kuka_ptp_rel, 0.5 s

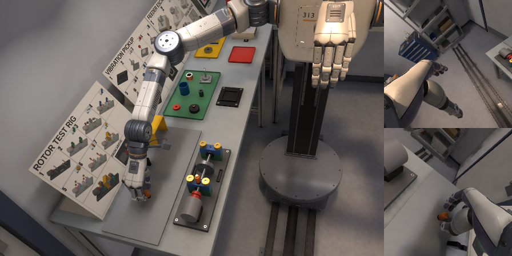R joints 79 56 -101 56 97 -32 0, 677 -505 45, 0 0 -100, 100 -1 0, 32, tips 15 23 125, 24 70 125, 6 71 125, -10 41 66, -22 39 60. L joints 108 12 -60 91 70 -115 70, 508 -7 487, 0 0 -100, -100 0 0, 96, tips 15 12 123, 21 -106 124, 4 -106 125, -13 -107 122, -28 -104 102. Torso joints 742. Base. Camera 1126 -37 948, -61 -32 -73, -30 94 -16

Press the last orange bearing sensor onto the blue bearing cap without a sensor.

R: PTP_REL {A1 -0.50, A2 -0.30, A3 0.23, A4 -0.48, A5 0.18, A6 0.24, A7 -0.31}
R: GRIP(24.5)
R: SET_thumb({thumb_x -0.1, thumb_y 7.1, thumb_z 0.0})
R: SET_index({index_x 0.0, index_y -4.0, index_z 0.0})
R: SET_middle({middle_x 0.0, middle_y -5.5, middle_z 0.0})
L: PTP_REL {A1 -0.02, A2 0.03, A3 -0.01, A4 -0.03, A5 -0.01, A6 0.03, A7 -0.05}
